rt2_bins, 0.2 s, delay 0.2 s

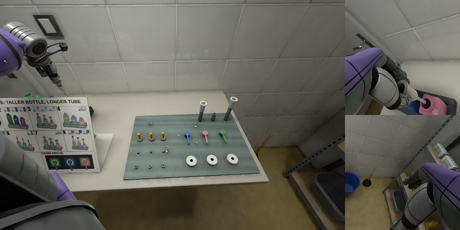R 438 -400 408, 0 0 -100, 100 0 0, 96, tips 15 -12 123, 21 106 124, 4 106 125, -13 107 122. L 245 759 234, -3 6 -100, -12 -99 -6, 17, tips 15 -29 125, 24 -60 125, 6 -61 126, -10 -41 60. Base. Head 37 46. Camera 135 49 553, 56 42 -72, 60 -80 0

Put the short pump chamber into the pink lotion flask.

0 128 128 128 128 128 128 0 128 128 128 128 128 128 128 128 128 128 128 128 129 128 123 129 134 128 251 128 128 128 128 128 128 128 128 128 128 128 128 128 128 128 128 128
